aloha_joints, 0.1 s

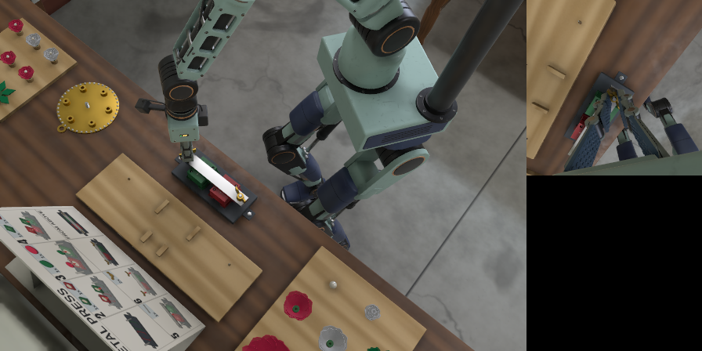R joints -8 35 -6 119 7 27 7, 452 23 831, 0 0 -100, -16 -99 0, 15. Torso joints 355. Base. Camera 517 616 1909, -18 -40 -90, -96 29 6
[-0.143, 0.604, -0.101, 2.069, 0.118, 0.470, 0.120, 0.11, 0.355, 0.000, 0.000, 0.000]

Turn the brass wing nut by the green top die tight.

[-0.227, 0.616, -0.199, 2.068, 0.249, 0.477, 0.423, 0.07, 0.355, 0.000, 0.000, 0.000]
